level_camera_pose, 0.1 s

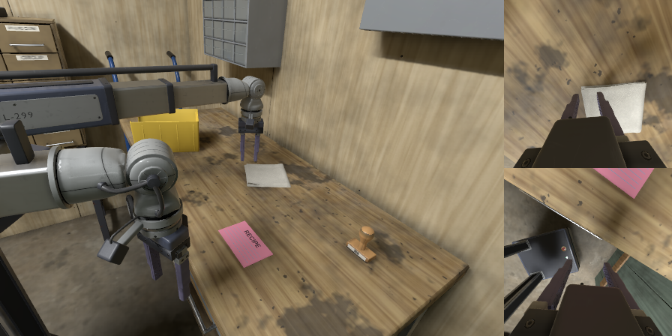R -123 417 308, 0 100 0, 84 0 -55, 60. L 14 418 813, 0 100 0, 100 0 5, 34. Camera 1356, 3 49 87, 100 -6 0
R469604327500600500584500445060 L503604453500600500600500505034

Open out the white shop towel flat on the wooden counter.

L503604453500600500600500508034
